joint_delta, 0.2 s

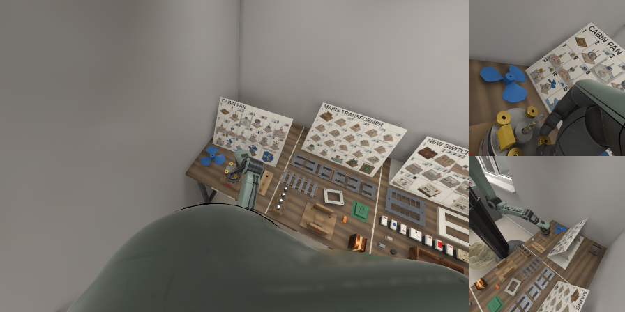R joints 30 4 89 18 -58 -29, 568 -197 105, 5 0 -100, 99 -10 5, 4, tips 16 39 148, 23 71 150, 8 53 81, -14 49 72. Torso joints 834. Base. Head -17 57. Camera 95 -20 1001, 52 -16 -84, -30 -95 0

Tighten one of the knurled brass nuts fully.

R460482519375538696496t509533487i505469485m500500497r500501497 B500500500
